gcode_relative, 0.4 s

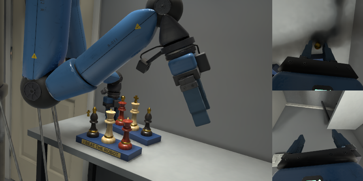R 375 -358 328, 41 -20 -89, 49 87 3, 94. L 368 521 23, 0 0 -100, 96 28 0, 37. Base. Camera 86 -852 467, 27 94 -19, 96 -26 10

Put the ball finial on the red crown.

T2 G91 G1 X0.3 Y0.2 Z-4.3 A-0.2 B0.1 C0.6 S0.0
